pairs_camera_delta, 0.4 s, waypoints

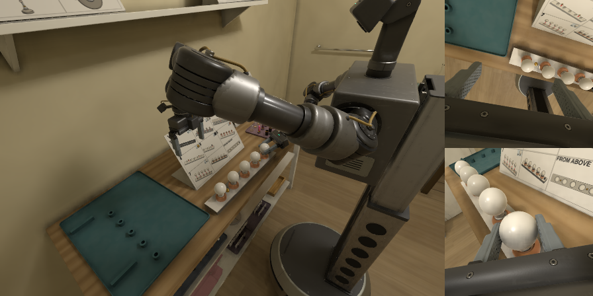R 220 4 1062, -84 54 0, -34 -53 78, 51. L -115 -15 714, 7 81 59, 58 -51 63, 110. Base. Camera 722, -7 -81 -59

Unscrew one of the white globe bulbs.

R: position x=+0 y=-4 z=-1 rotation rx=+0.2 ry=-0.3 rz=+0.3 grip=-3 | L: position x=+0 y=+0 z=-1 | base forward=+0 left=+0 turn_left=+0.0
